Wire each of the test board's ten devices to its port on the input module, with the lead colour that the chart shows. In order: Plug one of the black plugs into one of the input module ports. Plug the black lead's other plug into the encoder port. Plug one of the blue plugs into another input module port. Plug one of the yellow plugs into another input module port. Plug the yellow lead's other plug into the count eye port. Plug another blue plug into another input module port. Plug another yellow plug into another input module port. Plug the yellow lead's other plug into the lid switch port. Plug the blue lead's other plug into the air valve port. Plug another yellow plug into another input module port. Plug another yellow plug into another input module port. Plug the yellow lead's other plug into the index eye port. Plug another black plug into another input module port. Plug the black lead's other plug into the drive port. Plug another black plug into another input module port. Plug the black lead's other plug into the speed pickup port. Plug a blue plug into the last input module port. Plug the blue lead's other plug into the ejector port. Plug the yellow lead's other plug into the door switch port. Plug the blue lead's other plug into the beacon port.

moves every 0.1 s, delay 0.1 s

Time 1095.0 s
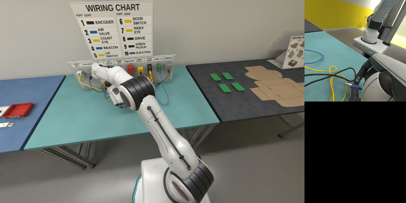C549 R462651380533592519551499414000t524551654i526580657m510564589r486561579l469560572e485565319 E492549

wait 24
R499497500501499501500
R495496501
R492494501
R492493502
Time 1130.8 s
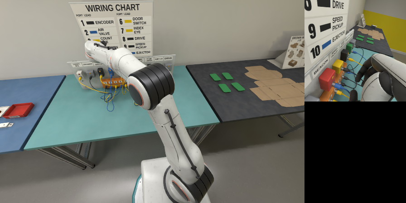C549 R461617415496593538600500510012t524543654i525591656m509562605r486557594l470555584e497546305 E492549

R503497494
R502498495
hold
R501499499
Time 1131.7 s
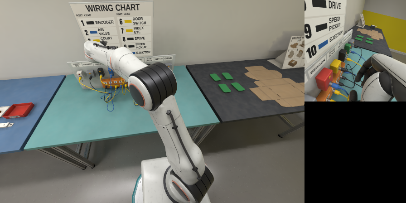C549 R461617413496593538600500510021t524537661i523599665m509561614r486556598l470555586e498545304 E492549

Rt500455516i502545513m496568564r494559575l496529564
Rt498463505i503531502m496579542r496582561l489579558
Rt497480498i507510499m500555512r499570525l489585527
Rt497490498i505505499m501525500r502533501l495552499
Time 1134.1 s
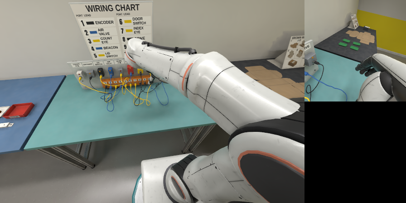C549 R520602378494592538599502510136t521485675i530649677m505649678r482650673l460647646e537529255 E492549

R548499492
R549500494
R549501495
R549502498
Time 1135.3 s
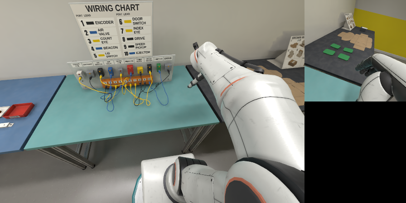C549 R577606376494593537599502510136t521485675i530649677m505649678r482650673l460647646e528531244 E492549

R505500500
hold
hold
hold
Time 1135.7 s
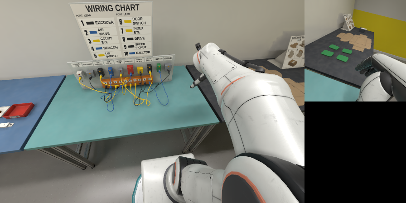C549 R578606376495592538600501509136t521485675i530649677m505649678r482650673l460647646e528531245 E492549

hold
hold
R500500501
hold
R500500500
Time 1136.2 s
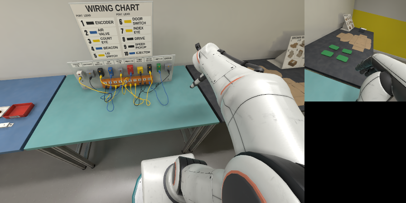C548 R581608376496593538600501509136t521485675i530649677m505649678r482650673l460647646e531532245 E492549

hold
hold
hold
hold
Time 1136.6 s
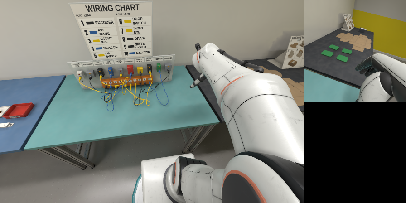C549 R578606376496592538600501509136t521485675i530649677m505649678r482650673l460647646e528530245 E492549

hold
hold
hold
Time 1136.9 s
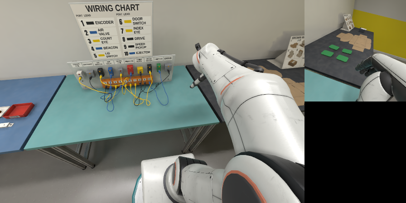C549 R578606376496592538600501509136t521485675i530649677m505649678r482650673l460647646e528530245 E492549

hold
hold
hold
hold
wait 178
done
